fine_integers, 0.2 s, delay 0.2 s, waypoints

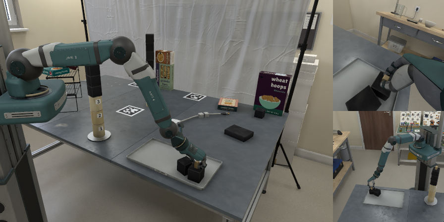R 704 -50 89, 21 38 -90, 77 -63 -9, 14, tips 15 30 125, 21 59 125, 4 59 126. Base. Camera 394 -917 730, 17 90 -39, 98 -18 1
70398,-5013,8901,-25755,-11834,-5170,1445,1518,2982,12459,2099,5926,12546,385,5927,12566,0,0,0

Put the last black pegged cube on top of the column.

71491,-6036,8930,-25777,-11831,-5189,38,1518,3549,12263,2109,5701,12452,394,5873,12498,-78,2,-4
